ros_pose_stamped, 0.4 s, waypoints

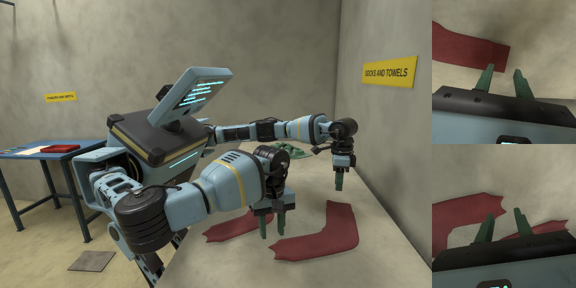R 546 -109 919, 0 0 -100, -77 -64 0, 40. L 693 229 925, -1 0 -100, -7 100 0, 40. Base. Camera 697 -600 1326, -51 82 -28, 86 50 -9
right_pose: {position: {x: 0.5457, y: -0.1088, z: 0.9191}, orientation: {x: -0.905, y: 0.426, z: 0.001, w: 0.000}}
right_gripper: {position: 0.0397}
left_pose: {position: {x: 0.6934, y: 0.2289, z: 0.9252}, orientation: {x: 0.036, y: -0.999, z: 0.001, w: 0.005}}
left_gripper: {position: 0.0403}
base: {forward: 0.0000, left: 0.0000, turn_left: 0.000}

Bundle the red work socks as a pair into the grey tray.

right_pose: {position: {x: 0.5513, y: -0.1001, z: 0.8547}, orientation: {x: -0.901, y: 0.433, z: 0.001, w: 0.000}}
left_pose: {position: {x: 0.6989, y: 0.2344, z: 0.8558}, orientation: {x: 0.040, y: -0.999, z: 0.000, w: 0.001}}
base: {forward: 0.0001, left: 0.0000, turn_left: 0.000}
